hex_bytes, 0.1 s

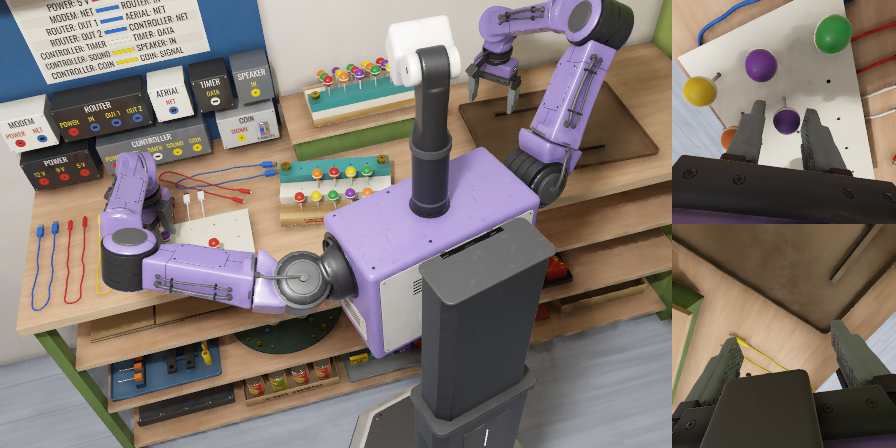R 298 988 1313, 0 100 0, 80 0 -60, 94. L -510 1081 1011, 0 100 0, 35 0 94, 38. Base. Camera 1159, -7 73 68, 100 9 0

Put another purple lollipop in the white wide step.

800800800800800800000800800800800800800977800800800
